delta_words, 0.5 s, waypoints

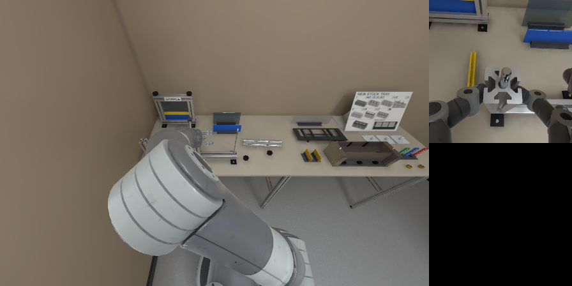R -112 612 568, 3 72 69, 100 -2 -3, 32, tips 0 -28 175, 30 94 177, 0 27 177, -30 94 177. Base. Camera 821, 0 76 65, 100 0 0

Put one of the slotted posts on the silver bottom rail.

R left 2 down 14 ccw 1 tipleft 1 close 15t500524490i500500500m500460481r500500500
